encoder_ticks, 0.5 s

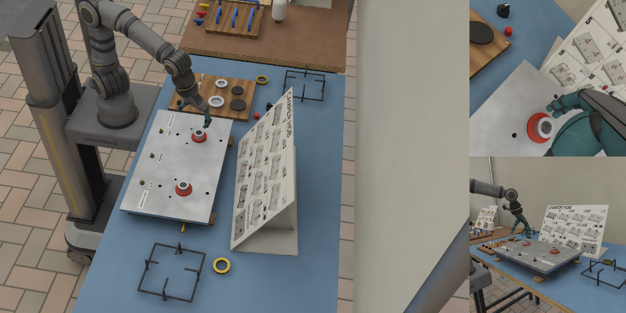R joints 44 -11 18 116 9 59 -19, 366 -111 114, -35 5 -94, 92 -16 -35, 81, tips 13 -9 103, 20 88 105, 5 88 105. Torso joints 460. Base. Camera 657 -1205 1229, -9 65 -76, 99 17 3
2544,1926,2257,3366,2146,2716,1830,81,13,-9,103,20,88,105,5,88,105,460,0,0,2048

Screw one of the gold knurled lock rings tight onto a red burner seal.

2506,1812,2378,3453,2203,2627,1954,79,13,-6,105,20,86,105,5,85,105,460,0,0,2048
